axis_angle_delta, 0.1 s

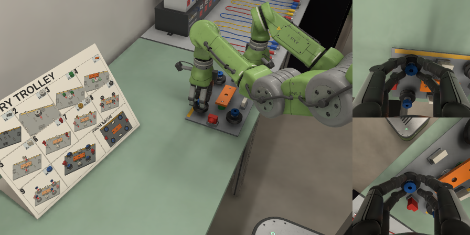R 403 -282 55, 0 0 -100, 63 78 0, 20, tips 19 -18 146, 18 18 146, -18 21 147, -18 -19 147. L 527 -110 54, 0 0 -100, 8 -100 0, 22, tips 19 19 147, 18 -19 147, -18 -20 147, -18 19 147. Base. Camera 235 684 785, 31 -65 -69, -90 -44 0

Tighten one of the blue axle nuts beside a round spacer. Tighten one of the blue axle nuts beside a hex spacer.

right position: -0.1 0.0 0.0; rotation: 0.00 0.00 1.00 30.0; gripper: 1.9; thumb: 0.0 -0.1 0.1; index: 0.0 0.0 0.0; middle: 0.0 -0.2 0.0; ring: 0.0 0.1 0.0
left position: -0.1 -0.1 0.0; rotation: 0.00 0.00 1.00 30.0; gripper: 1.9; thumb: -0.1 -0.2 0.0; index: 0.0 0.1 0.0; middle: 0.0 0.2 0.0; ring: 0.0 -0.1 0.0
base: 0.0 0.0 0.0
